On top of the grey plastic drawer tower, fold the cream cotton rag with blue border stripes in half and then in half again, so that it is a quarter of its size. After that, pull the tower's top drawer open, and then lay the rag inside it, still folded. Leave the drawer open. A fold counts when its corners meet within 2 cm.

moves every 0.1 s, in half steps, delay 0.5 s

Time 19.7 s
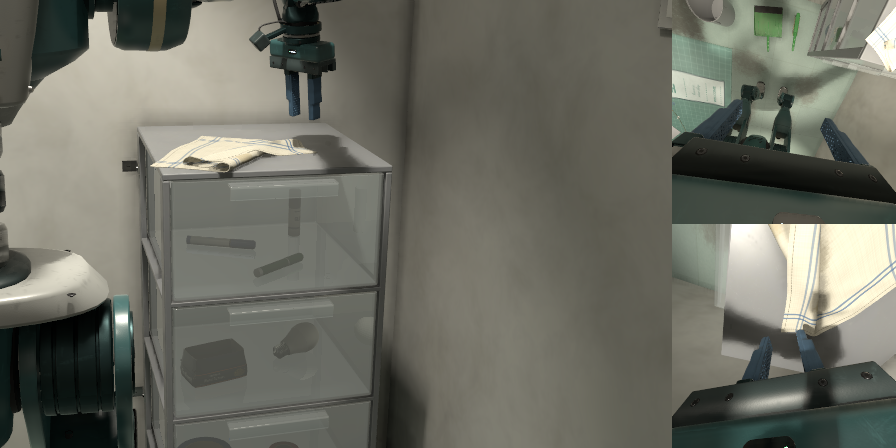C517 R493574633506599510423498564035e498508553 L397529545501600500595499531110e326472518

R490550511502490493500
R490554509501492496500
R493544506501494498500
R497534503
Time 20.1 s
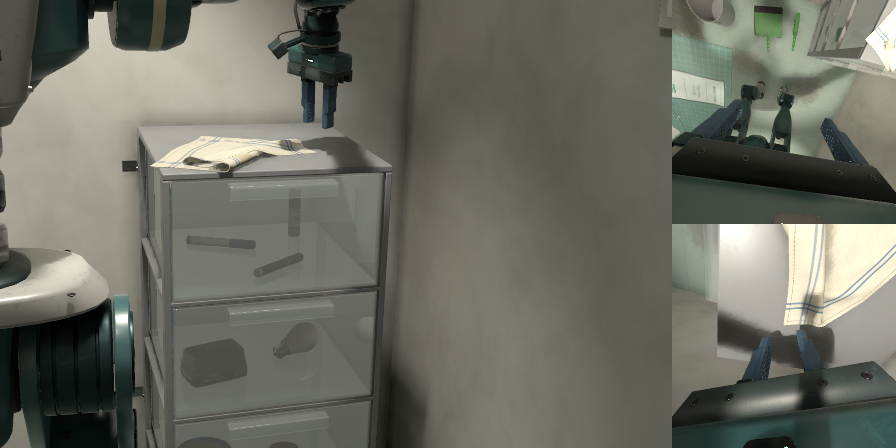C517 R497576634502599513426493567035e499510553 L397529545501600500595499531110e326472518

R499524502
R500514500
hold
hold
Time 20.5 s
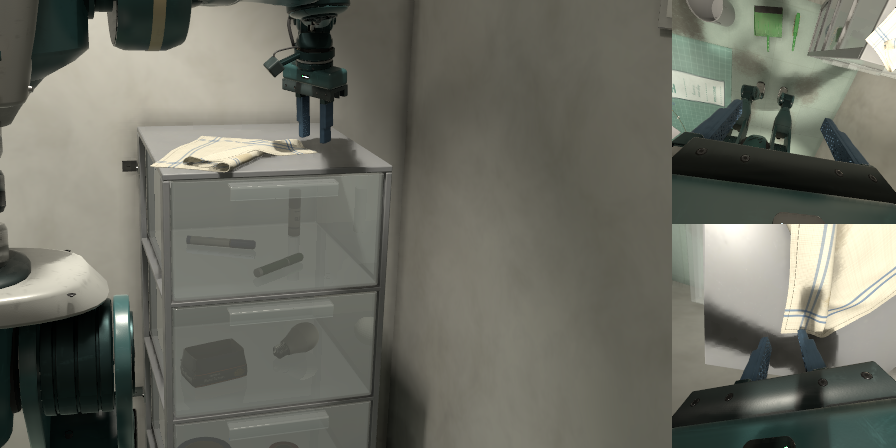C517 R496584636504599513422495563038e496514555 L397529545500600500595500531110e326472518

R495508503
R491508506500500500490
R489506507
R484506510500498502486
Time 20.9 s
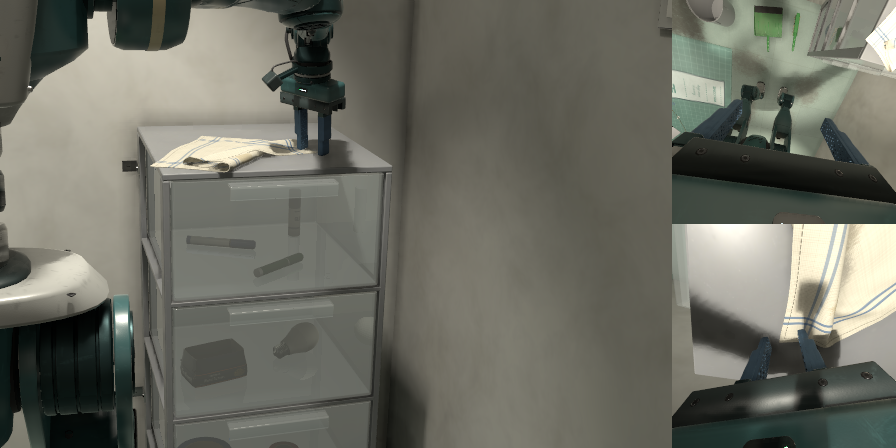C517 R495588636504599514421495561038e494517555 L397529545501600500595499531110e326472518

R483506513
R483506513502500501490
R486506510502500501500
R491506506500500502497
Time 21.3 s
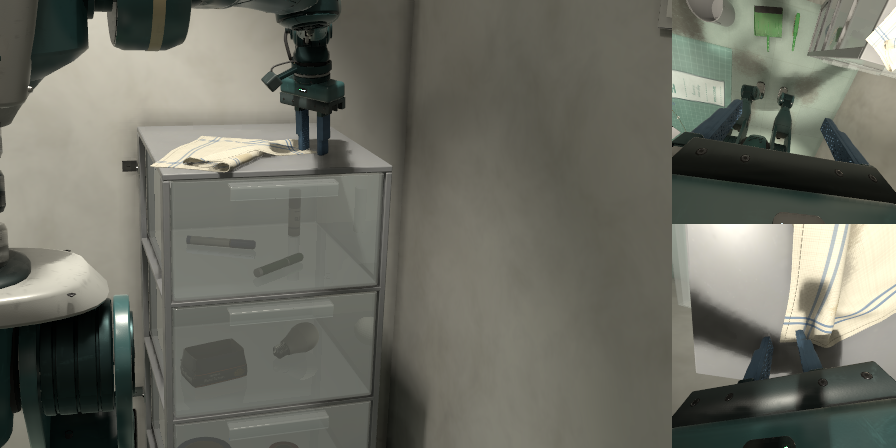C517 R496588636506599513421496562030e493517556 L397529545500600500595499531110e326472518

hold
R498506500500500500504
hold
R500506500500500500495
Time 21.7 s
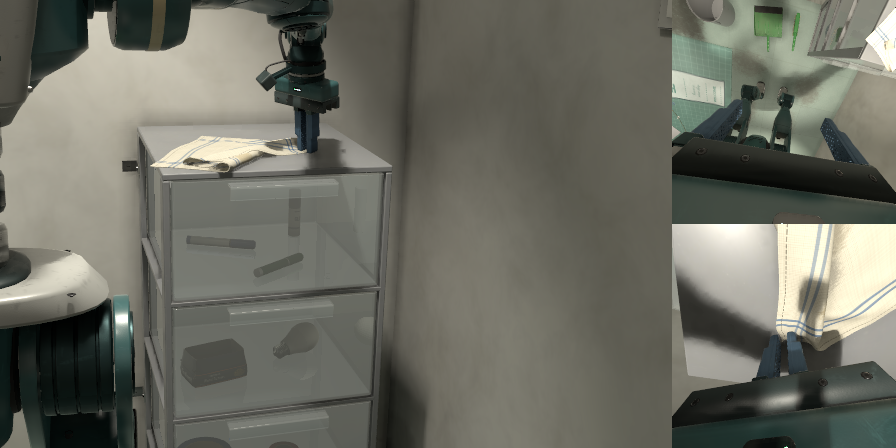C517 R493588638505599514421495561010e490517557 L397529545501600500595499531110e326472518

R500506500500500500495
hold
hold
hold
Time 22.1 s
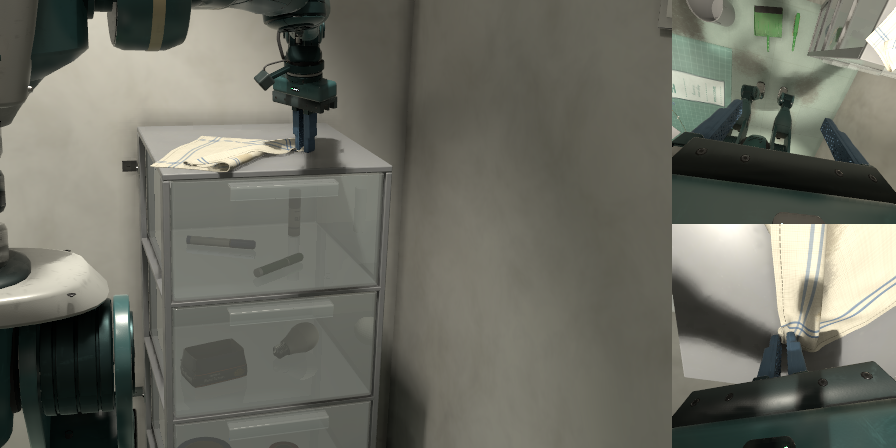C517 R492588639504599514421494561010e488518558 L397529545501600500595499531110e326472518

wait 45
R496490501499496496500
R485460506499490490500
R474436511502484485500
R468432512503478481500
R466442513504474476500
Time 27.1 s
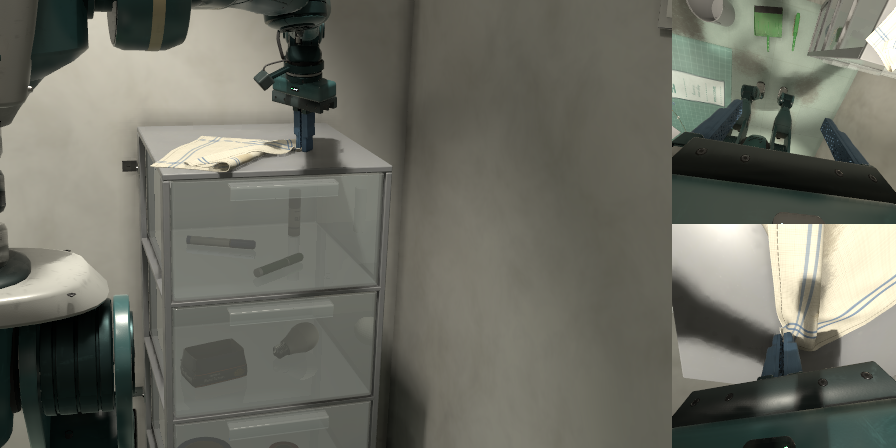C517 R492588639504599515421494561003e489517558 L397529545501600500595499531110e326472518

R467454515504474476500
R467464515504474476500
R467468515504472474500
R466474513506472474500
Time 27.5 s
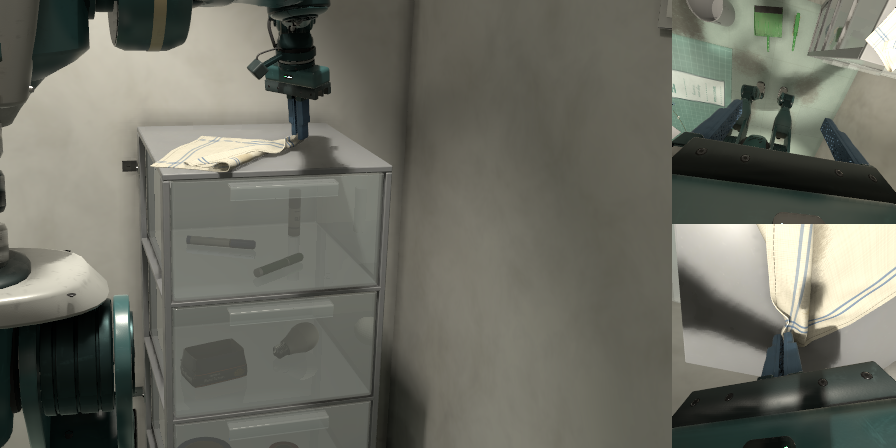C517 R489581640509598516417499556003e490513558 L397529545500600500595500531110e326472518

R468480512506474476500e485480506
R466486513504474476500
R467488515504472476500
R467494515504472476500
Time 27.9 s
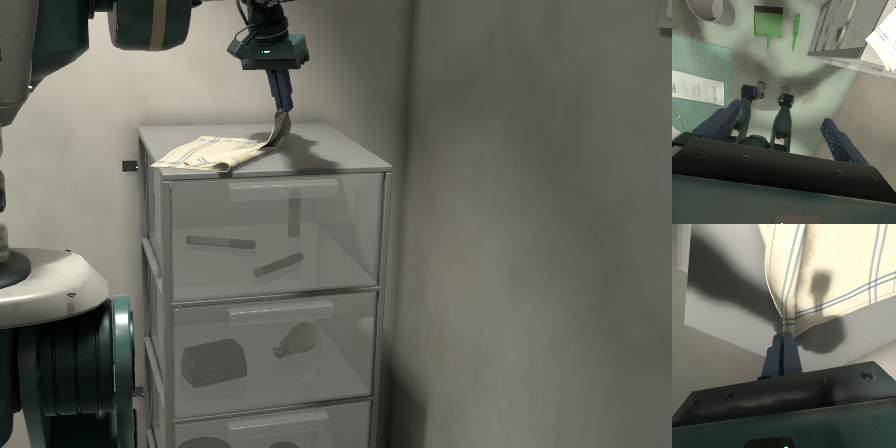C517 R482571643523595522409513539003e488507559 L397529545500600500595500531110e326472518

R469496514506472474500
R466498513506472474500
R466500513506474476500
R464504513504474476500
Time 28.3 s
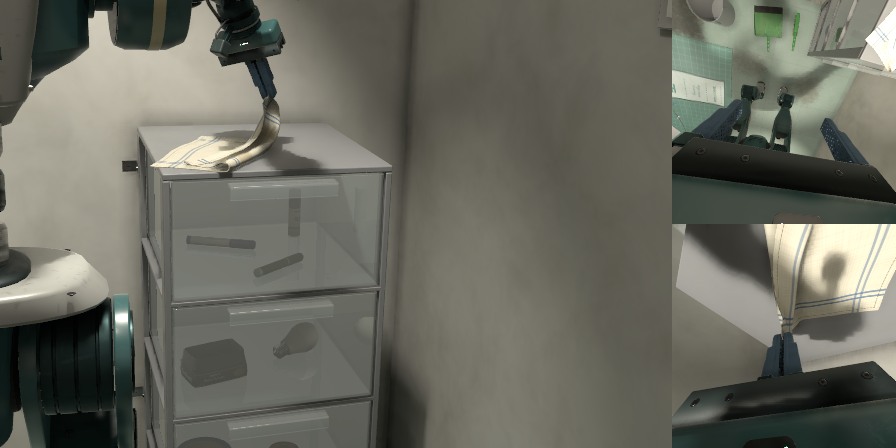C517 R474566646535588532407529521003e484503560 L397529545500600500595500531110e326472518

R460510514504472474500
R453522516504474476500
R444534514505476478500
R455532509504482484500
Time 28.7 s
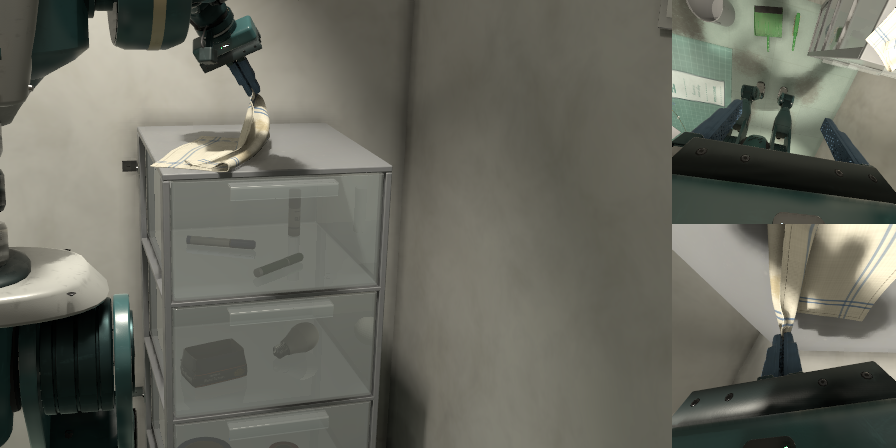C517 R467565649543580543411546503003e480502562 L397529545500600500595500531110e326472518

R479516505
R496504501
R500500500
hold
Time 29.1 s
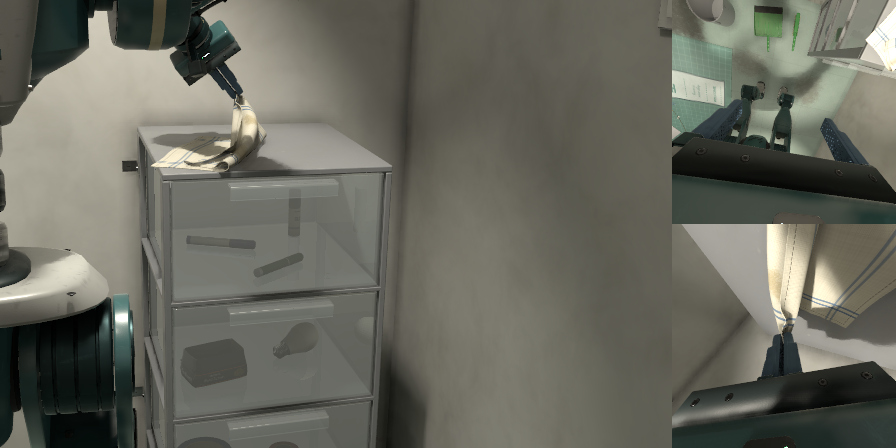C517 R458567652546570554422561488003e473504563 L397529545500600500595500531110e326472518

hold
hold
hold
hold
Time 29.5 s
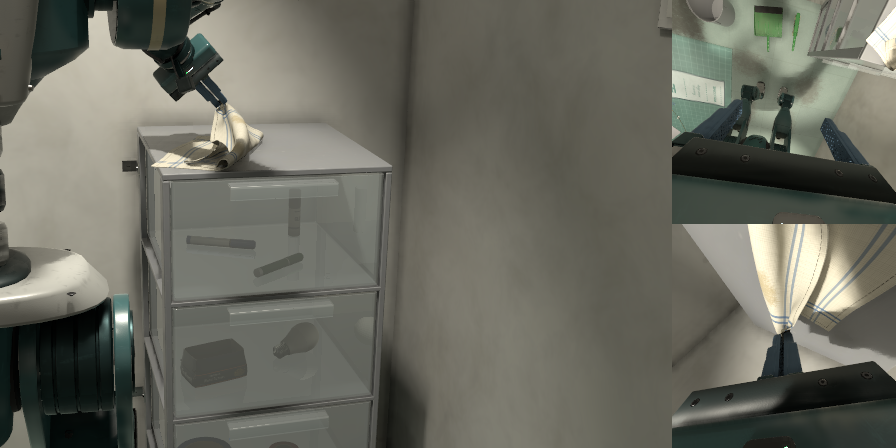C517 R452571653546566559427567483003e468507564 L397529545500600500595500531110e326472518

R492512508500498500500
R484524519502496500500
R479530522502496501500
R480528519502496501500
R485528514
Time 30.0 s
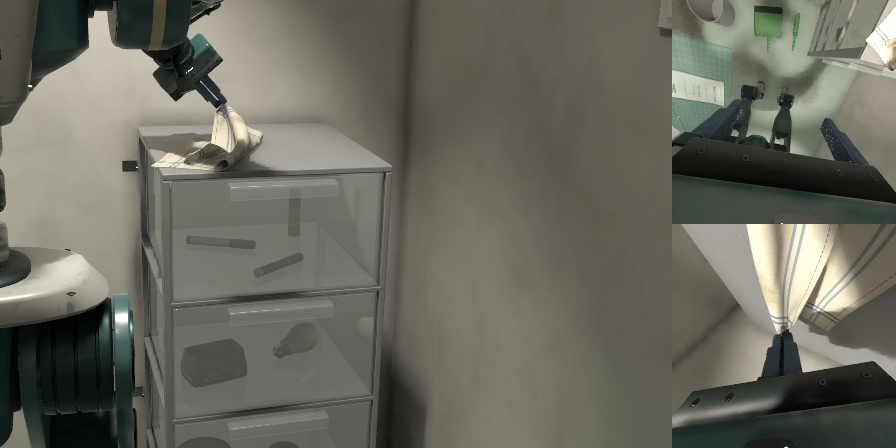C517 R452571653546566559427567483003e468507564 L397529545500600500595500531110e326472518

R488532509
R489534507
R491530504
R496518501
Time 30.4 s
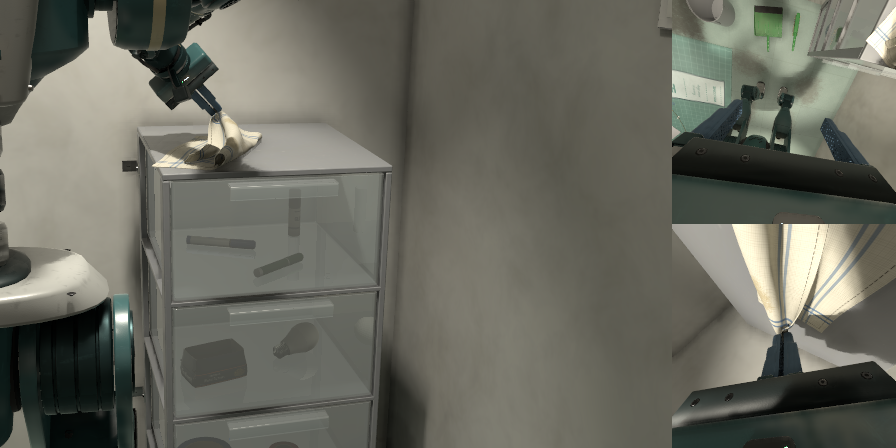C517 R449576657545565561427566482003e463511564 L397529545500600500595500531110e326472518

hold
hold
hold
hold
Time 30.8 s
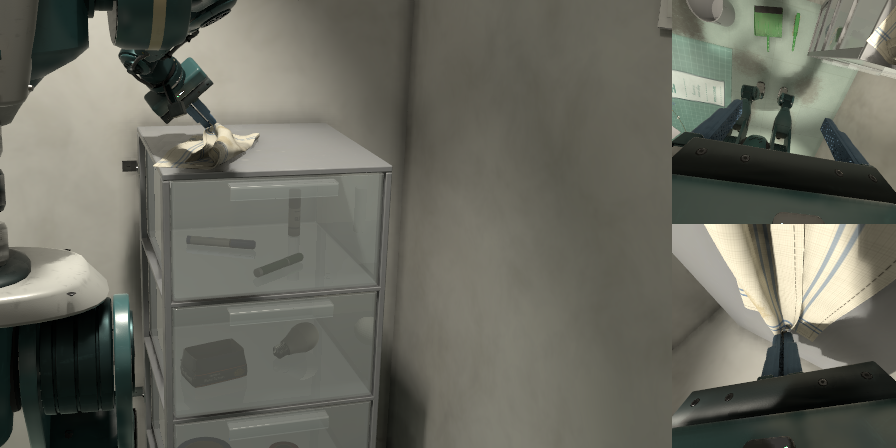C517 R446583659544565562427566482003e456517564 L397529545500600500595500531110e326472518

R502498501500500500509
R504496501500500500511
R504494501
R502494500
R496490493
R488482485
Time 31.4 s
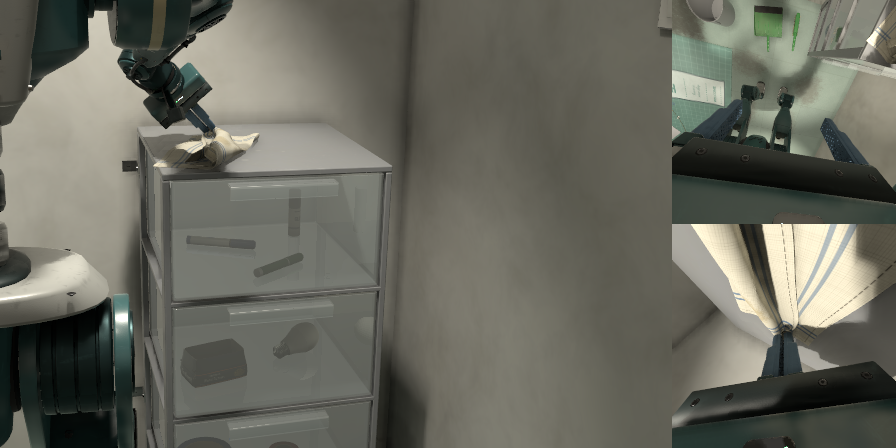C517 R446584659544565562427566482003e454519564 L397529545500600500595500531110e326472518

R481474476
R480466470499500502506
R486456462492506510500
R493450456486514518508
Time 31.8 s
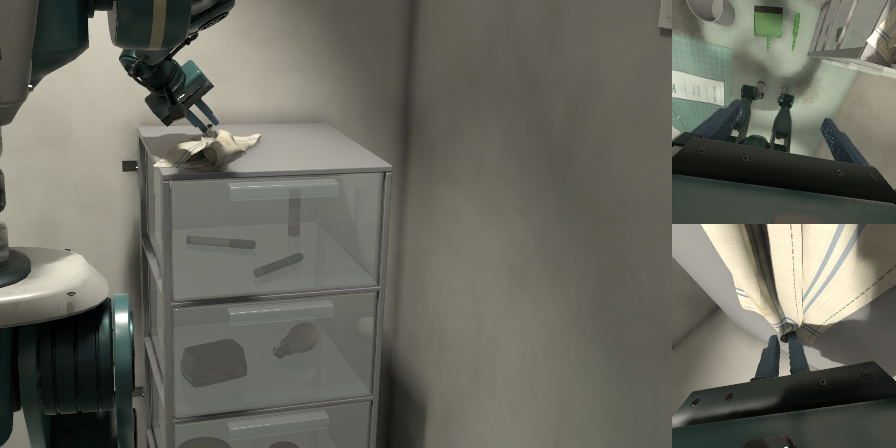C517 R447583659544565562427566482014e455518564 L397529545501600500595500531110e326472518

R496460452483516521500
R499480447481516521500
R502494444481518523500
R504500441481518523505
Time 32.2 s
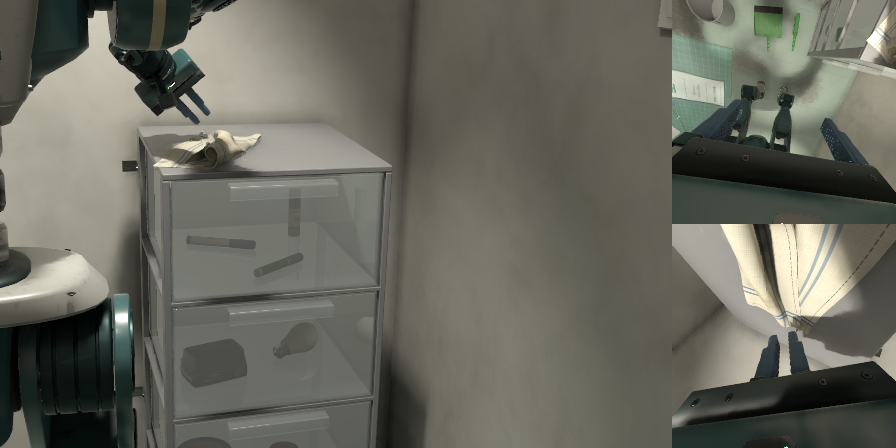C517 R443577653543566561426565481019e460512565 L397529545501600500595499531110e326472518

R502500442479518524500
R502500442479518524500
R502500442481518523500
R504502441481518523504
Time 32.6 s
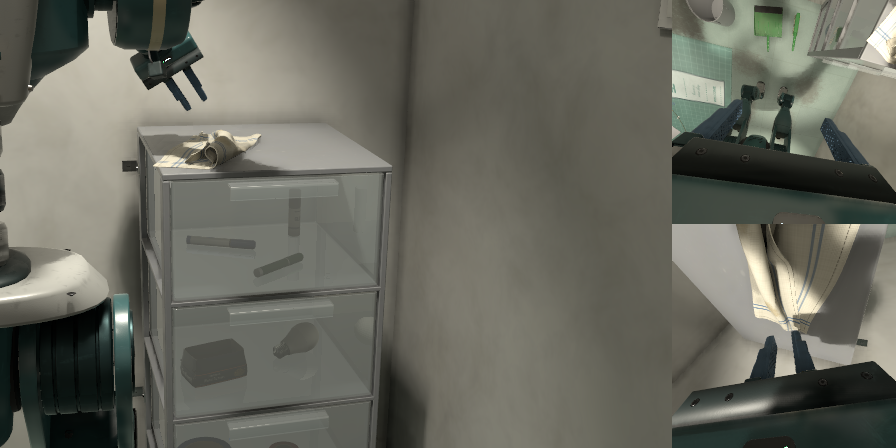C517 R443570642538579547415551484022e469504564 L397529545501600500595499531110e326472518

R502500442481518523500
R502500444481516523500
R504502443481516523500
R504502443481518523505
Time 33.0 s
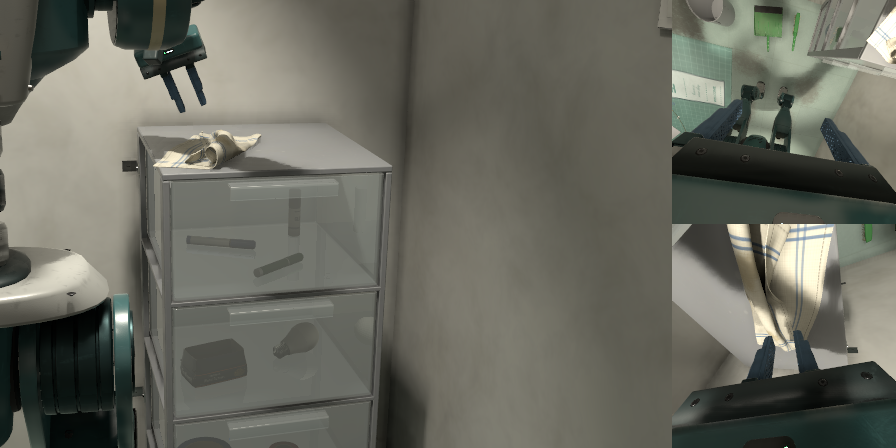C517 R443570630529591531406534490027e478502562 L397529545501600500595499531110e326472518

R502502442479518522500
R503500446481516521500
R502500467489510513500
hold
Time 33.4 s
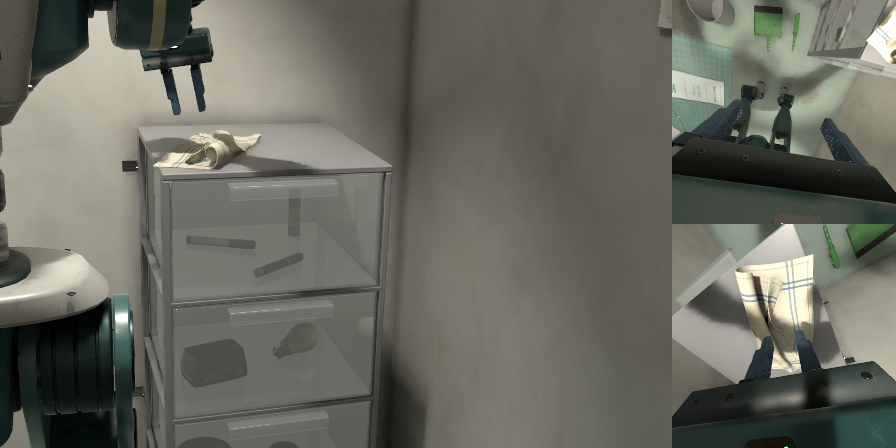C517 R444570617515598515401516498031e488502558 L397529545501600500595499531110e326472518

hold
hold
hold
hold
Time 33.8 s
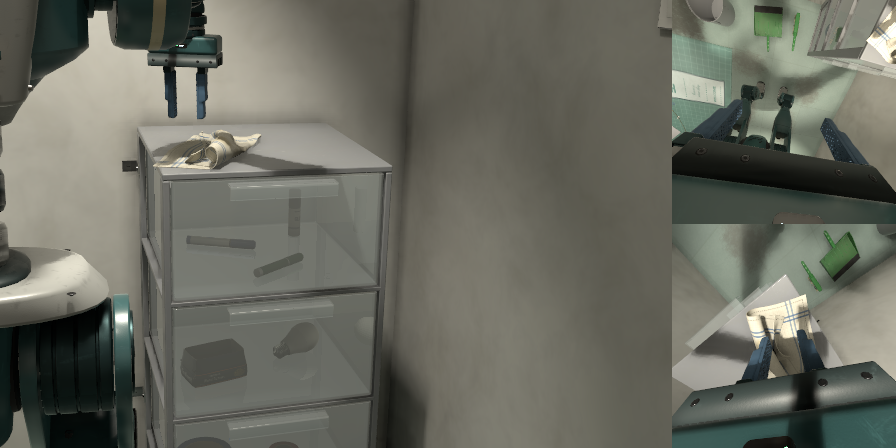C517 R445570605501600501401501510036e497503554 L397529545501600500595499531110e326472518

R506512499501506512496
R510524498504514526491
R514530498506518532500
R512530499507518527500
R506532499505514521500
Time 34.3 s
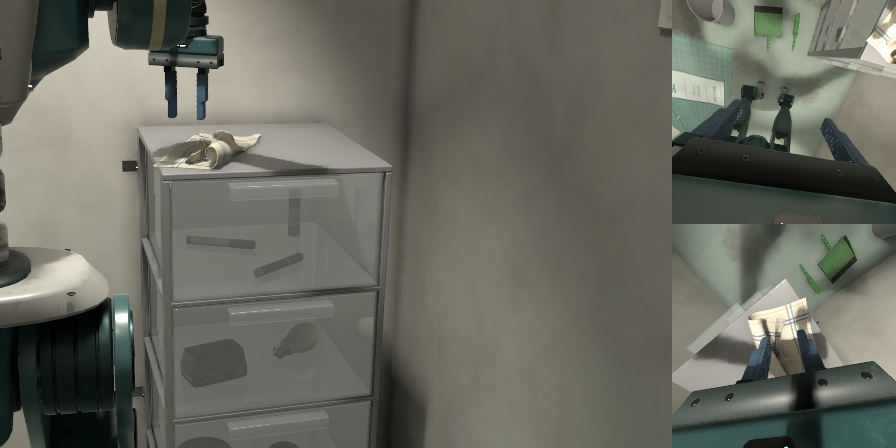C517 R445570605500600500401500510036e498503553 L397529545500600500595500531110e326472518

R500532500503508514500e514510488
R497530503e500502500
R495528503
R492526502
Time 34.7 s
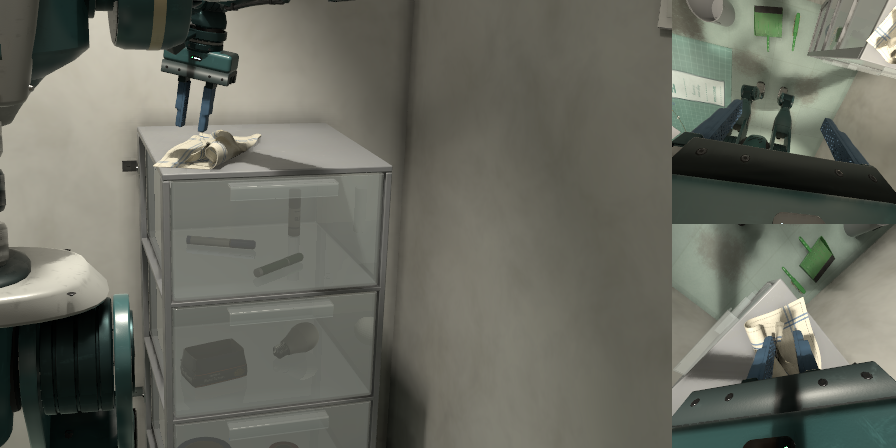C517 R447575604483598504404483520027e505507549 L397529545500600500595500531110e326472518

R494526500500500500491
R496516501
R498508500500500500483
hold
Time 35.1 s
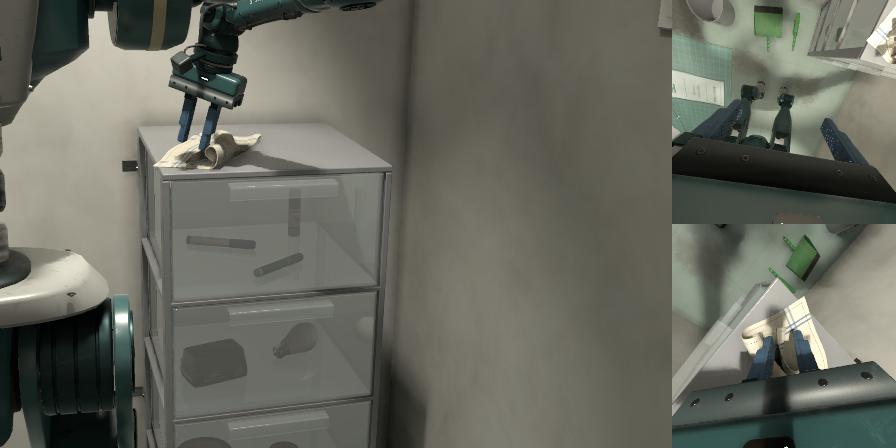C517 R447582605475597507406474525027e508509546 L397529545500600500595500531110e326472518

R500502500500500500491
R500502500
R498502500
hold
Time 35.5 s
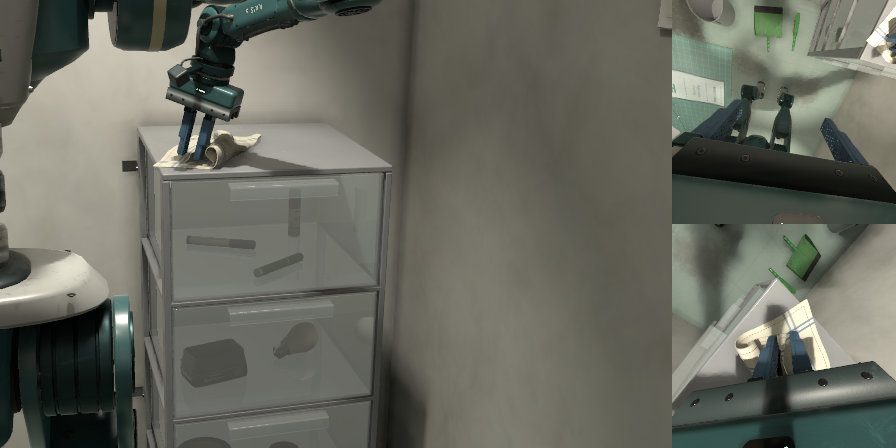C517 R445586605475597507406474525014e507511547 L397529545500600500595500531110e326472518

R500500500500500498500
R498490500495500487500
R496480501491500473500
R494476500491498465500
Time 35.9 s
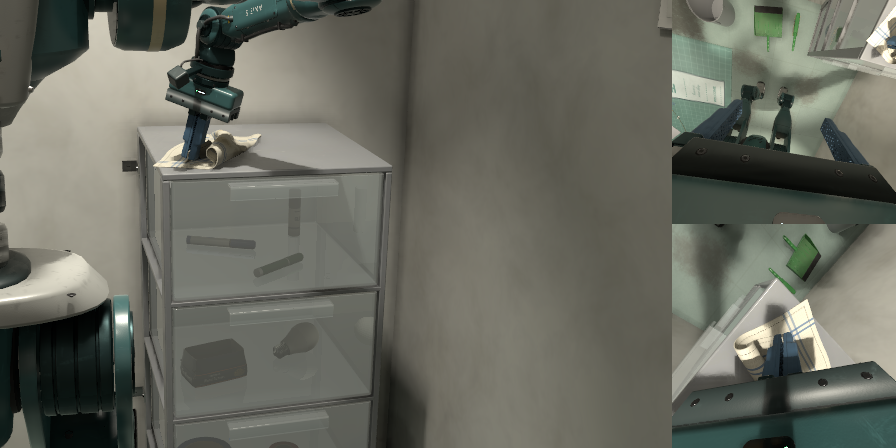C517 R445587605475597507406474524002e507511547 L397529545500600500595500531110e326472518

R495478495491496463500
R495480495493494465500
R496484493493492465500
R496488491493490465500
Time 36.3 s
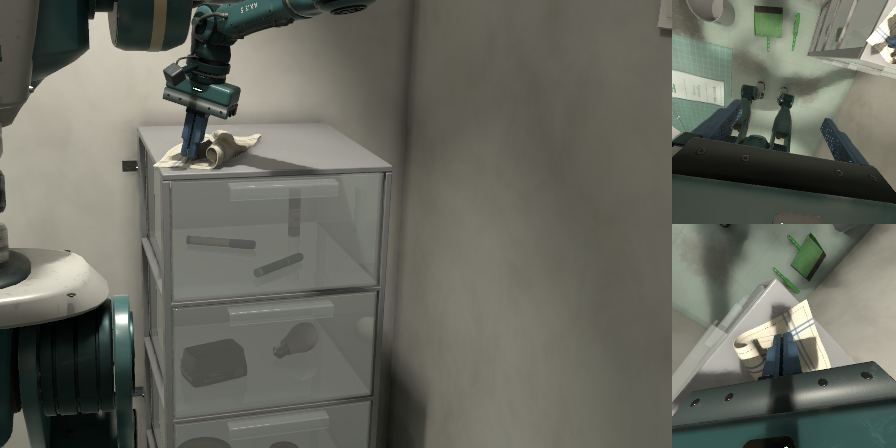C517 R445585605481598504405481525002e505510549 L397529545500600500595500531110e326472518

R496488491494488467500
R496490491494490467500
R496494491494490467500
R494498491493492465500
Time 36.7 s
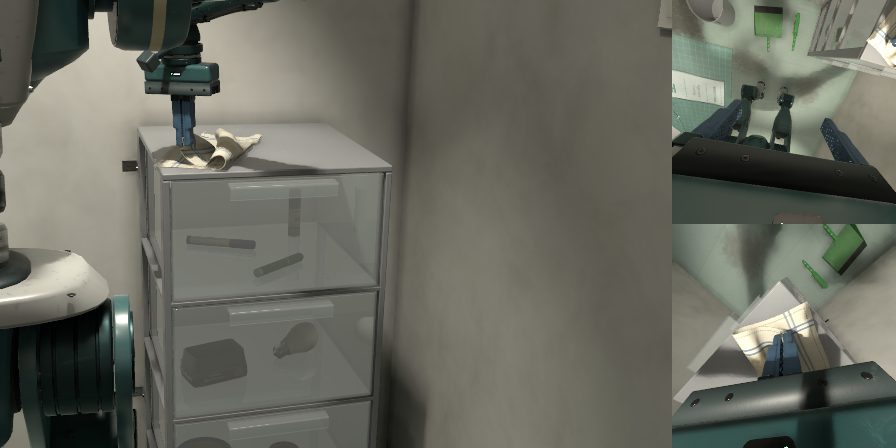C517 R444581604508600499403508522002e495506555 L397529545500600500595500531110e326472518

R492500494493494465500
R490504494495496464500
R488508495495498464500
R486512495495500464500
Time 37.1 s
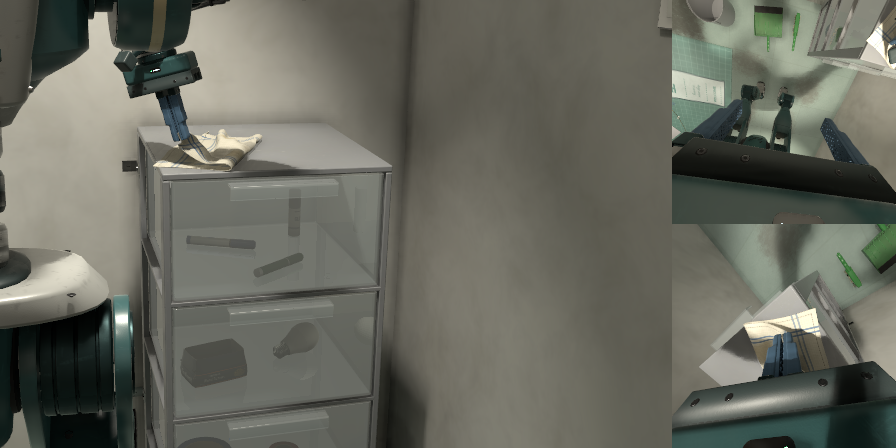C517 R443578602533594496407533514002e484504560 L397529545500600500595500531110e326472518

R486510495495500466500
R493506496498500478500
R498502499
hold
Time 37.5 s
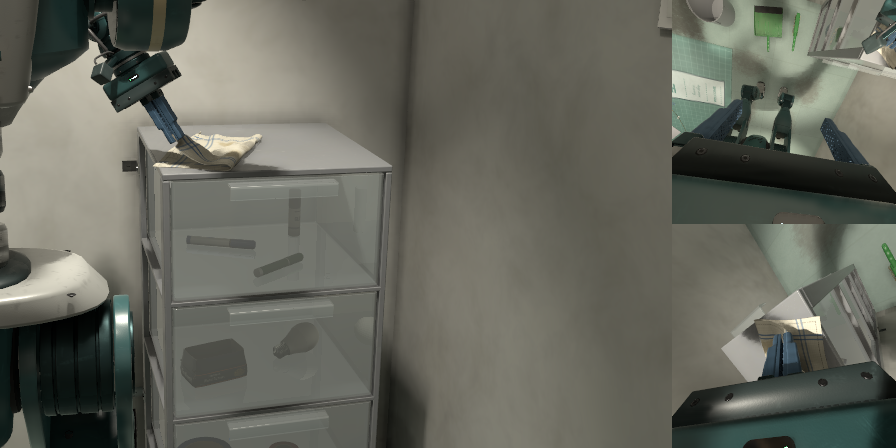C517 R442578601556582494418557508002e470505564 L397529545500600500595500531110e326472518

hold
hold
R496510499499500496500
R490520501498500492500
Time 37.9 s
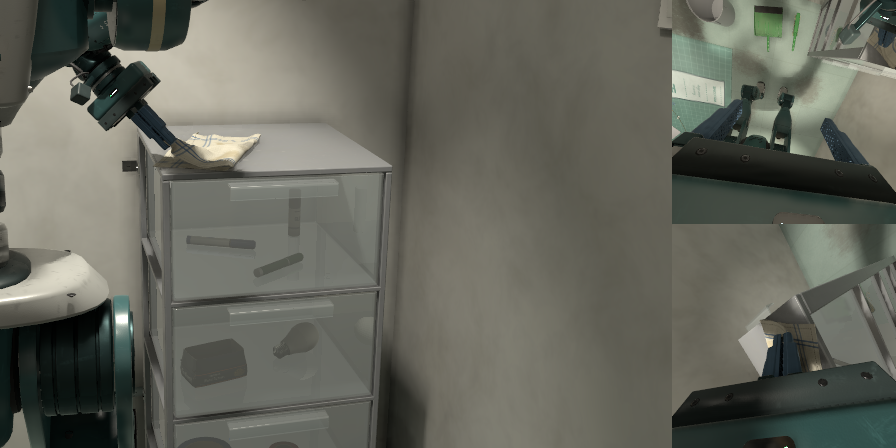C517 R439580600572569493431572507002e455510565 L397529545500600500595500531110e326472518

R488524501499500490500
R487522499499498490515
R496510499499498494510
R502500500500500498507
R504494501
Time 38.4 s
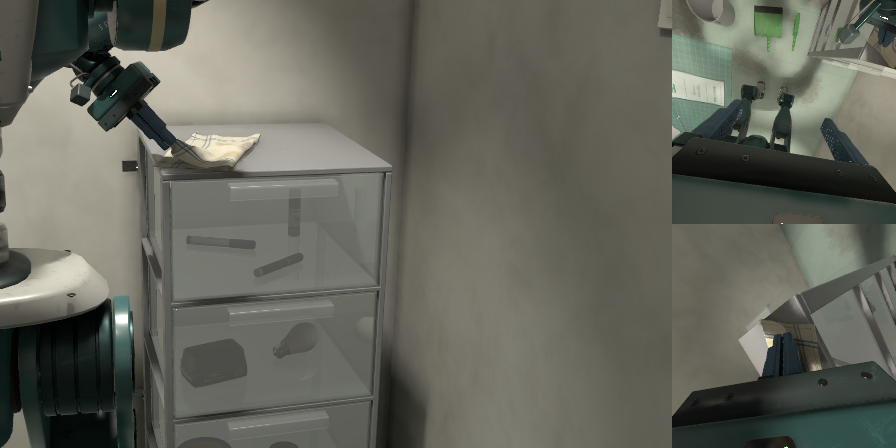C517 R439581600572569492431572507002e454510565 L397529545500600500595500531110e326472518

R502494500
R492488500
R480482501
R469476502
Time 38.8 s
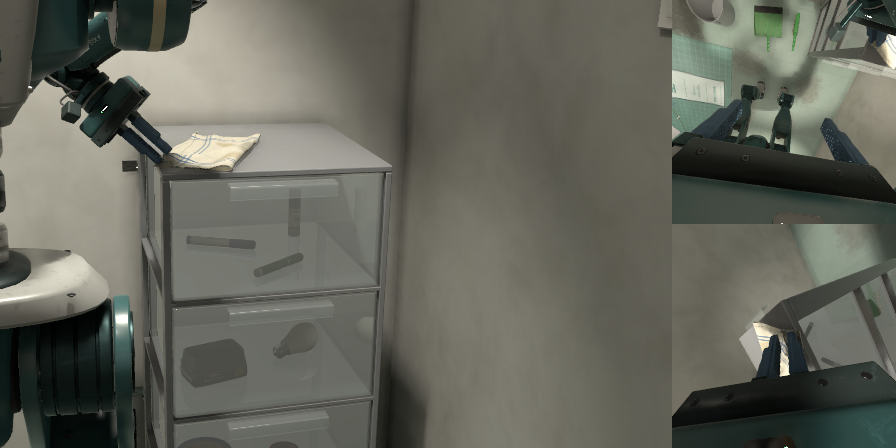C517 R437585600576564492436577506016e448515564 L397529545501600500595500531110e326472518

R466470505500502502507
R476464504507510511500
R492460502511518518514
R506466507514524521500
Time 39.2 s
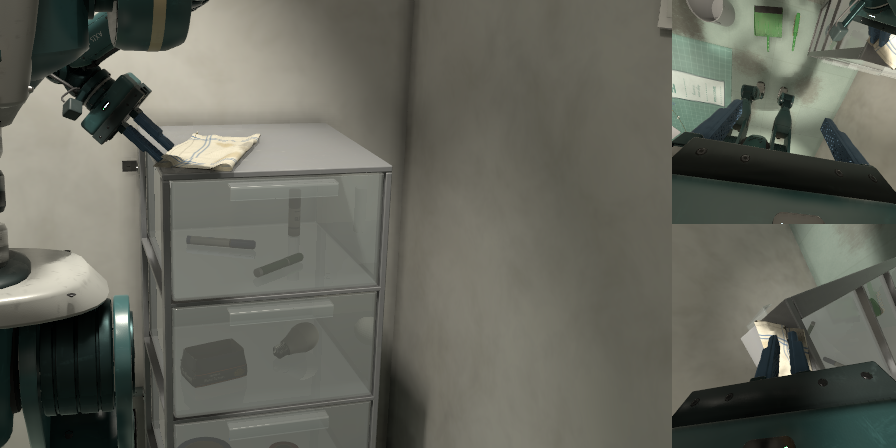C517 R437583600576564492436577507014e448514564 L397529545500600500595500531110e326472518

R510476514514524523509
R516490523512524524500
R522498529514524523509
R525504533514524523500
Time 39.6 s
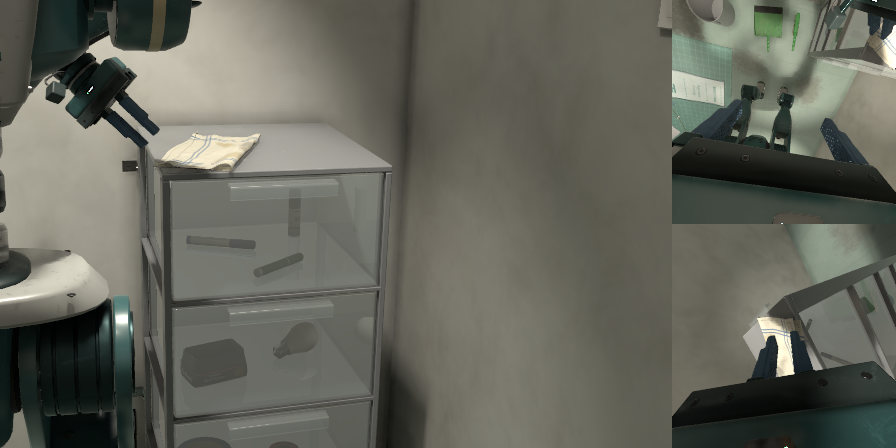C517 R431577601574566491434575510021e445511564 L397529545501600500595499531110e326472518

R525506535514524523509
R527506534514524521500
R525506535514524521509
R525506535514526523500
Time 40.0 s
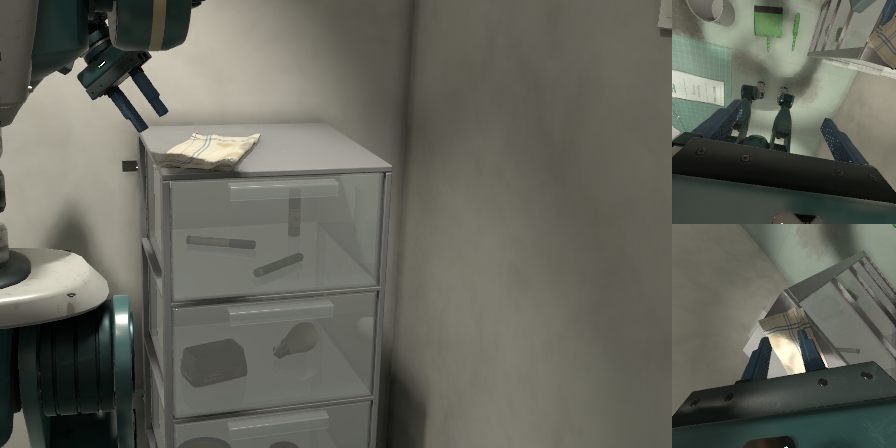C517 R433571604560579487426561529037e455506565 L397529545501600500595499531110e326472518

R525506535514524523509
R528504536514524523500
R525504535514524523509
R525506535514524523500
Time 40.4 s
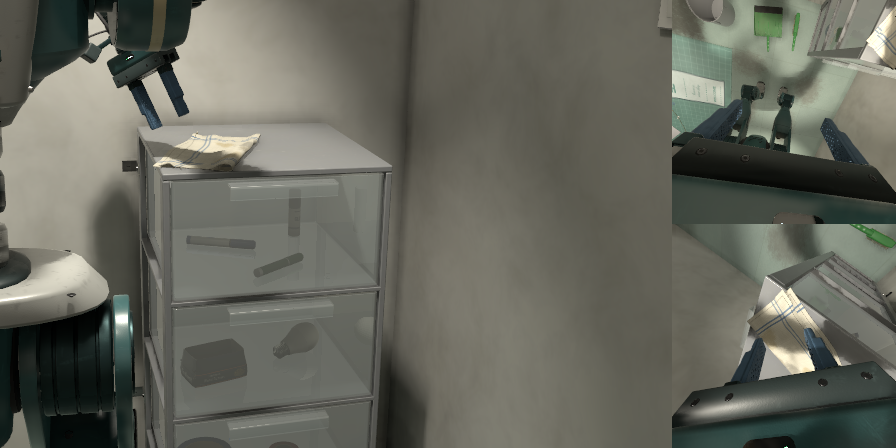C517 R438573611543589486424544548055e464506565 L397529545501600500595499531110e326472518

R525506535514524523509
R527504534514524523500
R525504533514522521500
R516502521507514513500
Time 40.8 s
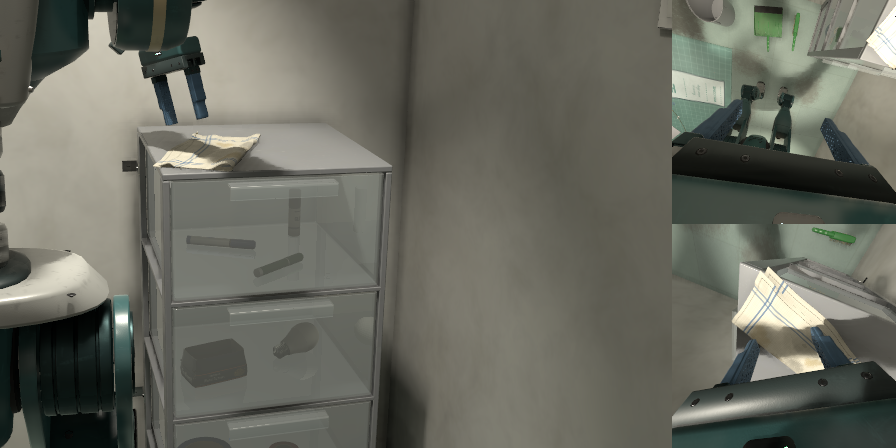C517 R444574619524596489429525565072e472506563 L397529545501600500595499531110e326472518

hold
R498500500
hold
hold
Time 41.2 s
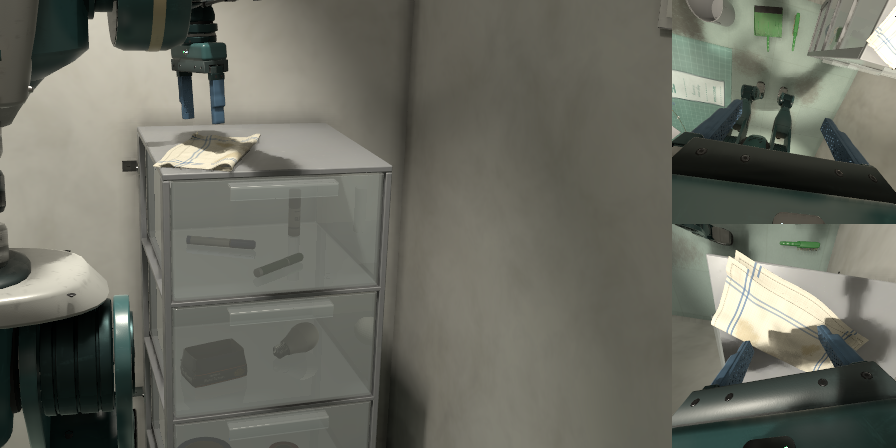C517 R449575626506600497439506579090e479508562 L397529545501600500595499531110e326472518

hold
R500526500
R500552502
R500558502
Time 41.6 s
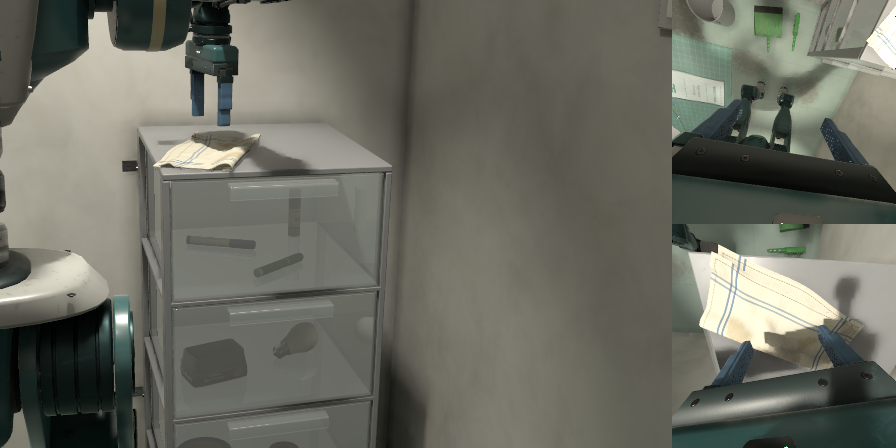C517 R451575629500600500444500583090e481509561 L397529545501600500595499531110e326472518

R500546502
R500534500
R500526498
R500514500
hold
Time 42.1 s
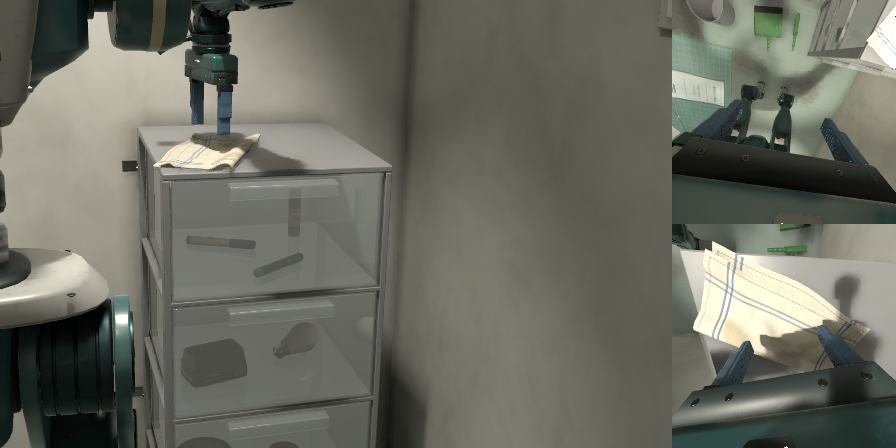C517 R451581629500600499444501583090e480511561 L397529545500600500595500531110e326472518

hold
R519506501500516500500
R539506500500532500500
R549506498500538500500
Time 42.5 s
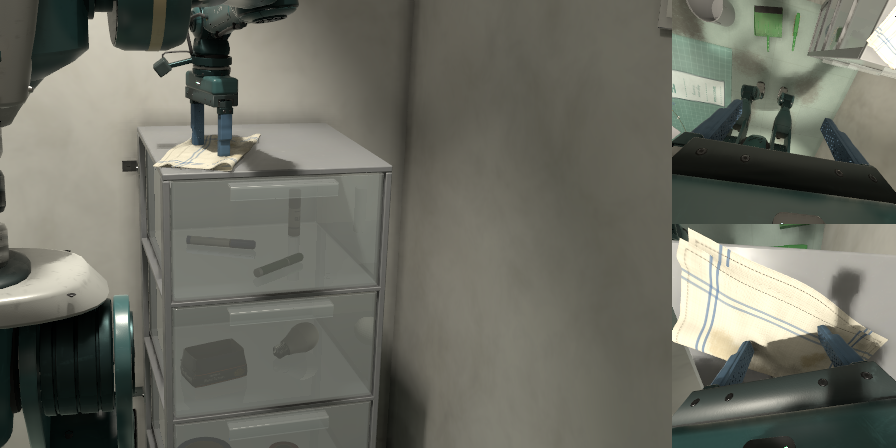C517 R451589629500600499444500583090e478515561 L397529545500600500595500531110e326472518

R544506495500540500500e529494491
R539506492500540500500e527492493
R535506491500540500500
R532504490500540500500
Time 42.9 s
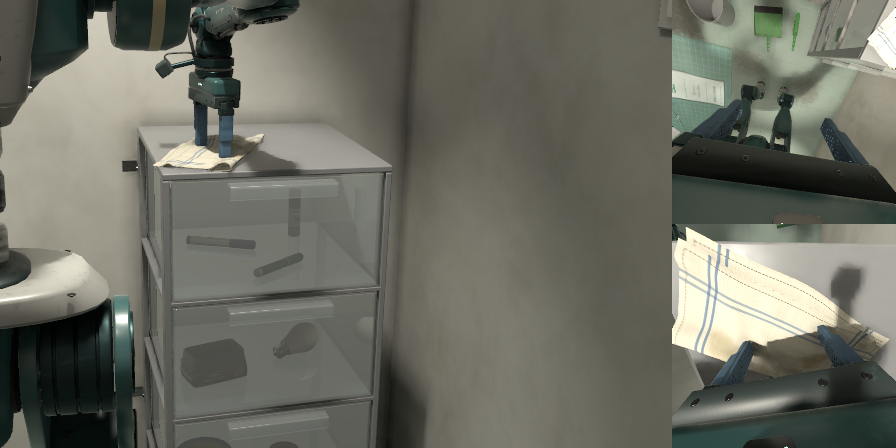C517 R453589629500600500450500587090e479516561 L397529545501600500595499531110e326472518

R530504488500540498500
R526504487500538498500
R523504484500538500500
R518504483500540500500
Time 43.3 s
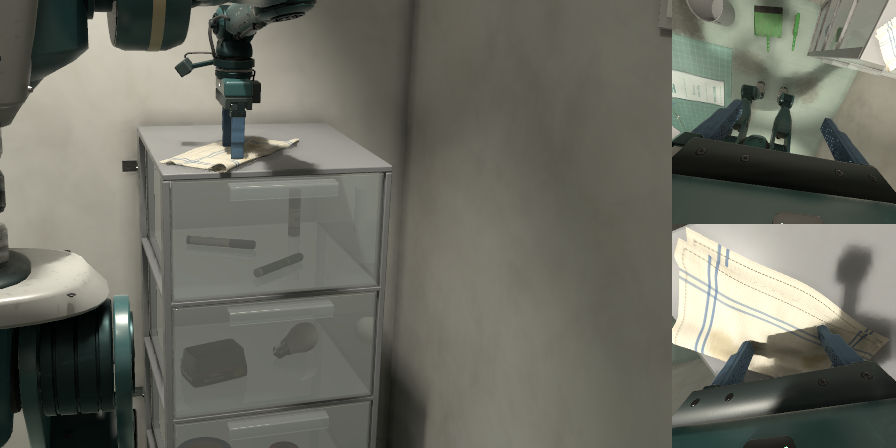C517 R462589628500600500477500597090e484514560 L397529545501600500595499531110e326472518

R518504483498540500500
R516504483498540500500
R514504484500540500497
R512502482500538498500
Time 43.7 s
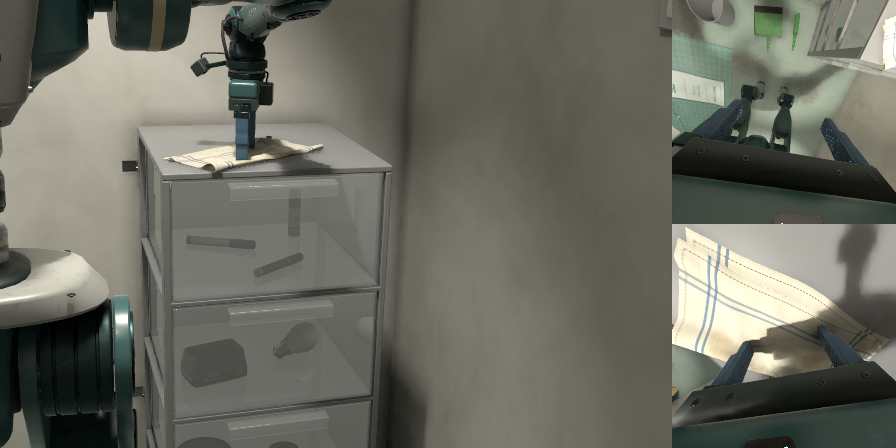C517 R467589626500600500505500600090e490513558 L397529545501600500595499531110e326472518

R511496485498536499490
R510474491500522500490
R508450500502508500490
R519450512506500499481
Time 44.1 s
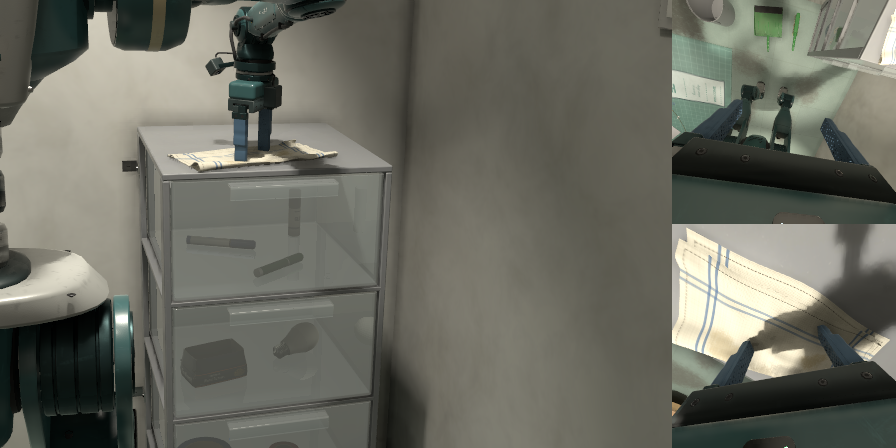C517 R470589623500600500534500594089e495512555 L397529545501600500595499531110e326472518

R531468525512496497473
R546486536517494494500
R554496542521494493475
R555500544521494495500
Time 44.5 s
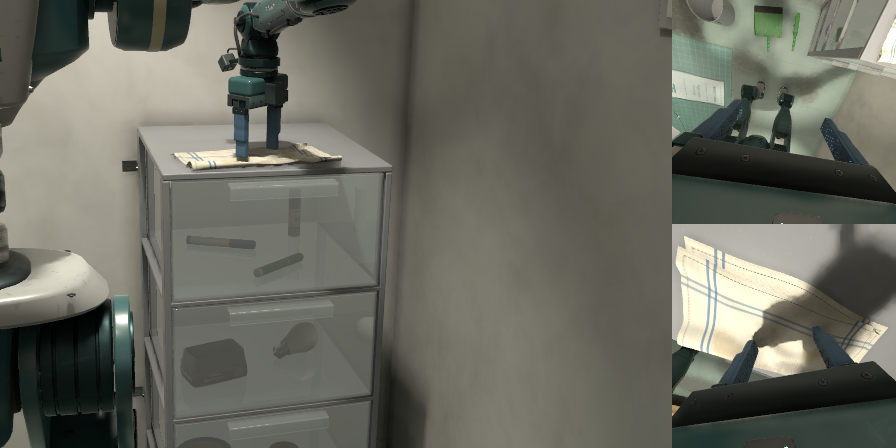C517 R472585620500600501552499585073e499511553 L397529545500600500595500531110e326472518

R557500545521494495477
R557498545523496492500
R554500540521496493500
R531500525514496497500
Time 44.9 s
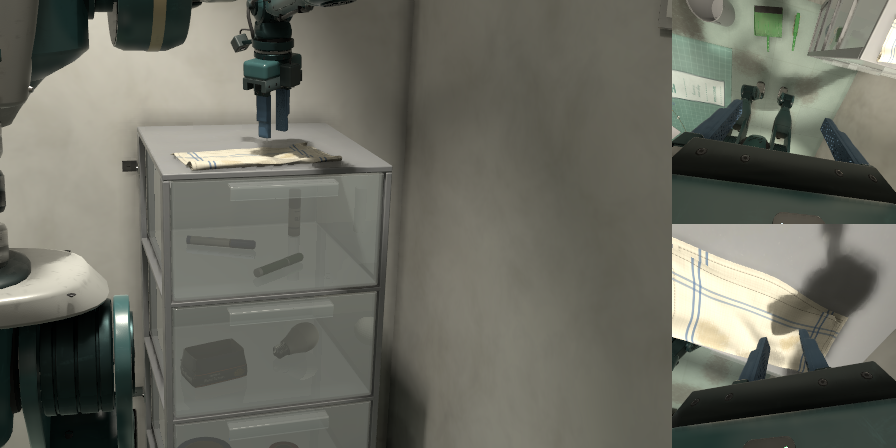C517 R480579626503599510549490586037e502508551 L397529545500600500595500531110e326472518

R511500510e501494498
hold
hold
R492520508503488495490
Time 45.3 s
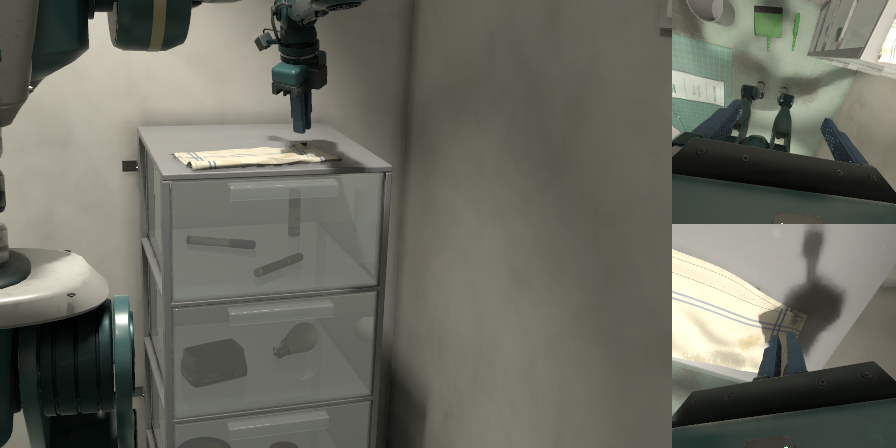C517 R492579636507596526545474585010e504509550 L397529545500600500595499531110e326472518

R486536518508478492500
R489538521507482494500
R497526519
R499516519502498500500
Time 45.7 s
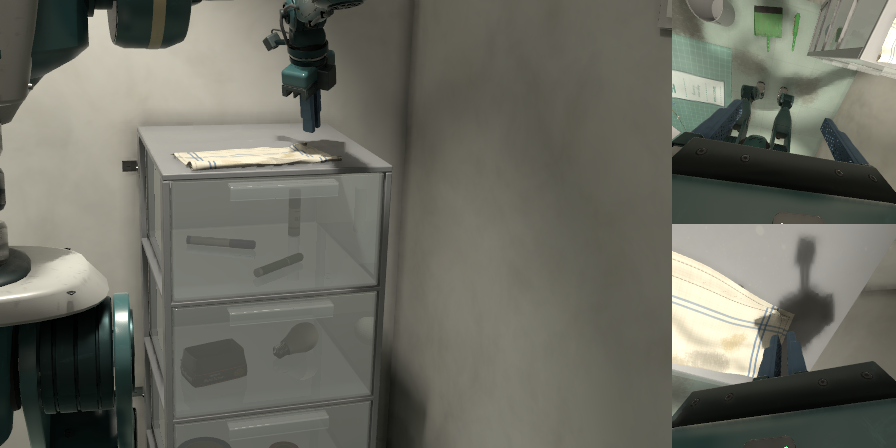C517 R495579638507595530544470585010e504509549 L397529545501600500595499531110e326472518

R499508521
R499504521
R501502518
R501506512
